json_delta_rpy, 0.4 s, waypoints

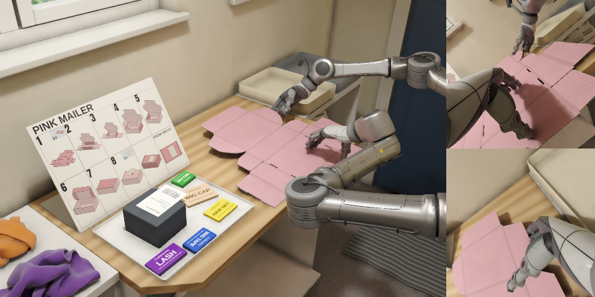R 815 -209 854, 10 88 -47, 71 -39 -59, 74, tips 9 -10 133, 16 112 134, 6 47 80, -11 43 71. L 559 -88 829, 20 -5 -98, -95 23 -21, 102, tips 9 6 133, 25 -112 135, 6 -112 136, -11 -114 132. Base. Camera 169 1100 1591, 48 -71 -52, -83 -56 0

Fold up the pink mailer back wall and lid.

{"right": {"position": {"x": -0.2, "y": -0.4, "z": -0.3}, "grip": 0.70, "thumb": {"thumb_x": 0.2, "thumb_y": 0.0, "thumb_z": 0.0}, "index": {"index_x": -0.1, "index_y": -0.3, "index_z": -0.2}, "middle": {"middle_x": 0.0, "middle_y": 0.0, "middle_z": 0.1}, "ring": {"ring_x": 0.0, "ring_y": 0.1, "ring_z": -0.3}}, "left": {"position": {"x": -1.0, "y": 1.0, "z": 5.4}, "rotation": {"roll": 2.5, "pitch": 8.3, "yaw": 0.1}, "grip": 1.00, "thumb": {"thumb_x": -1.0, "thumb_y": 4.0, "thumb_z": 0.0}, "index": {"index_x": -0.1, "index_y": 0.2, "index_z": -0.4}, "middle": {"middle_x": 0.0, "middle_y": -0.1, "middle_z": 0.0}, "ring": {"ring_x": 0.1, "ring_y": 0.0, "ring_z": 0.0}}, "base": {"forward": -0.5, "left": 0.1, "turn_left": 0.0}}
